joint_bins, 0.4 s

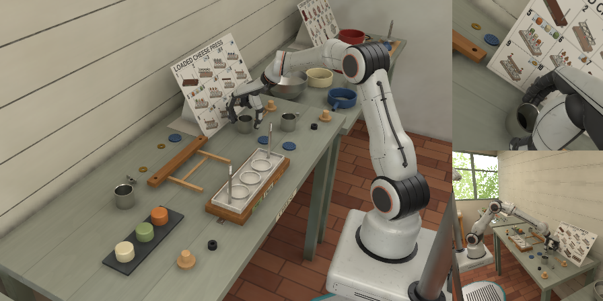R joints 40 30 87 24 41 -67, 651 -373 882, 0 1 -100, 99 -12 0, 75, tips 22 18 177, 33 114 178, 9 114 178, -14 57 94, -30 55 85. Torso joints 419. Camera 95 1032 1772, 34 -75 -56, -91 -41 0

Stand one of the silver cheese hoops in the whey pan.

128 127 129 128 128 128 141 128 127 128 128 129 128 128 130 128 128 128 128 128 128 128 128
